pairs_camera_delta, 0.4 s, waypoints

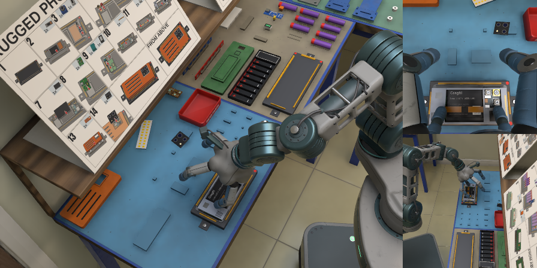R 28 97 1147, -39 30 87, 90 -7 42, 133, tips 0 -76 157, 76 0 158, 0 76 157, -77 0 157. Base. Camera 1061, -8 -58 -81

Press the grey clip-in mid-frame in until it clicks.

position x=-1 y=+1 z=+4 rotation rx=+0.2 ry=-0.1 rz=+0.1 grip=+1 thumb thumb_x=+0 thumb_y=+0 thumb_z=+0 index index_x=+0 index_y=+0 index_z=+0 middle middle_x=+0 middle_y=+0 middle_z=+0 ring ring_x=+1 ring_y=+0 ring_z=+1 | base forward=+0 left=+0 turn_left=+0.0
